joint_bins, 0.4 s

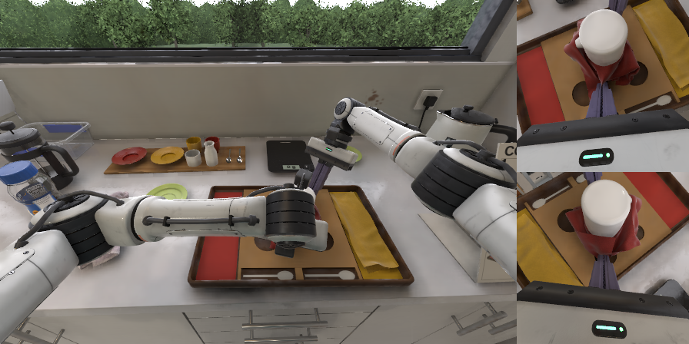R joints 82 14 -76 24 100 -103 -121, 569 -181 28, -31 34 -89, 74 67 0, 2. L joints 72 4 -84 105 47 -94 79, 431 -88 31, 44 -14 -89, -29 -96 0, 2. Torso joints 336. Base. Head -3 39. Camera 154 -4 467, 78 -4 -63, -5 -100 0

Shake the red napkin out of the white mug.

130 122 127 114 127 127 120 0 128 129 128 131 128 127 129 0 128 128 128 128 128 128
